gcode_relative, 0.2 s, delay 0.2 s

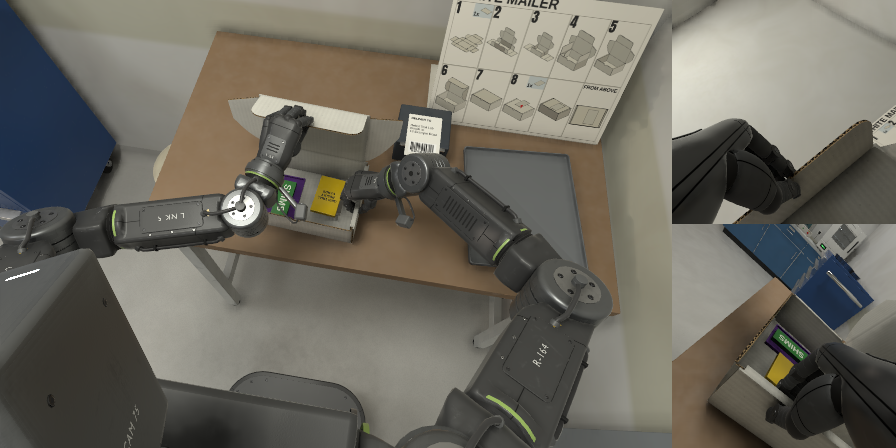R 524 -101 869, 1 5 -100, 12 99 5, 4, tips 14 31 104, 18 47 105, 5 48 105, -11 49 102, -23 50 92. L 585 7 1054, 86 -22 -47, -45 12 -89, 0, tips 13 -32 104, 18 -42 105, 3 -42 105, -10 -41 102, -23 -39 92. Base. Camera 126 -113 1652, 41 6 -91, 16 -99 1

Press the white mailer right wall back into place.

T1 G91 G1 X0.0 Y0.0 Z0.0 A0.0 B0.0 C0.0 S7.1
T1 M100 (thumb) -0.3 -5.9 1.7
T1 M100 (index) -0.1 5.2 1.2
T1 M100 (middle) 0.6 3.6 1.2
T1 M100 (ring) 0.1 2.0 0.2
T1 M100 (little) -0.1 1.1 0.1
T2 M100 (thumb) 0.0 5.6 1.5
T2 M100 (index) 0.5 -3.7 1.1
T2 M100 (middle) -0.1 -3.0 0.6
T2 M100 (ring) 0.0 -1.1 0.5
T2 M100 (little) -0.2 -2.4 0.3
